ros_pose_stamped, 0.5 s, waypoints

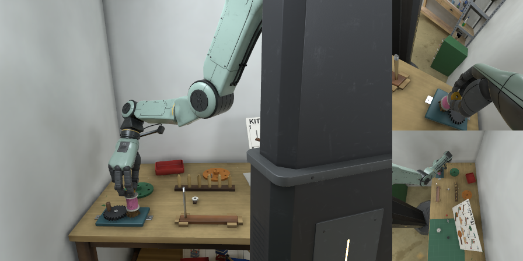R 379 335 871, 1 0 -100, -87 48 0, 19, tips 21 37 148, 31 74 150, 8 76 149, -13 51 67. Base. Camera -502 328 1321, 93 -24 -29, -26 -96 -5
pose: {position: {x: 0.3786, y: 0.3348, z: 0.8711}, orientation: {x: -0.508, y: 0.862, z: 0.000, w: 0.004}}
gripper: {position: 0.0191}
thumb: {thumb_x: 0.0205, thumb_y: 0.0369, thumb_z: 0.1483}
index: {index_x: 0.0309, index_y: 0.0742, index_z: 0.1497}
middle: {middle_x: 0.0078, middle_y: 0.0759, middle_z: 0.1492}
ring: {ring_x: -0.0135, ring_y: 0.0514, ring_z: 0.0672}
base: {forward: 0.0000, left: 0.0000, turn_left: 0.000}

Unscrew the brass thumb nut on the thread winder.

pose: {position: {x: 0.3807, y: 0.3374, z: 0.8729}, orientation: {x: -0.762, y: 0.647, z: -0.001, w: 0.000}}
gripper: {position: 0.0047}
thumb: {thumb_x: 0.0218, thumb_y: 0.0622, thumb_z: 0.1387}
index: {index_x: 0.0286, index_y: 0.0609, index_z: 0.1452}
middle: {middle_x: 0.0079, middle_y: 0.0643, middle_z: 0.1437}
